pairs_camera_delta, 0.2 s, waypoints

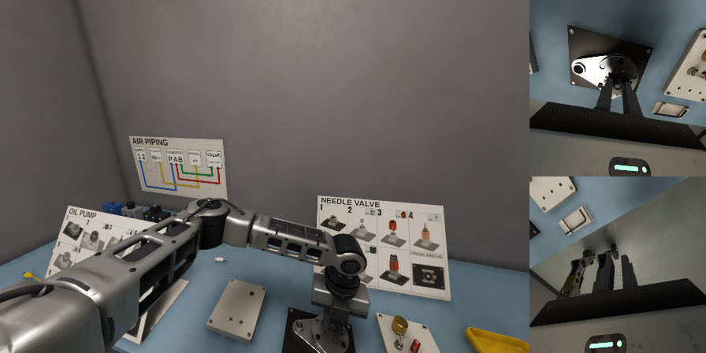R 401 329 124, 0 95 33, 87 16 -47, 14. L 163 352 423, 0 94 33, 96 9 -27, 19. Base. Camera 563, 0 -94 -33

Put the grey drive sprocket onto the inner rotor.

R: position x=+0 y=+0 z=+0 | L: position x=+0 y=+4 z=+1 rotation rx=+0.0 ry=+0.1 rz=+0.0 grip=-18 | base forward=+0 left=+0 turn_left=+0.0
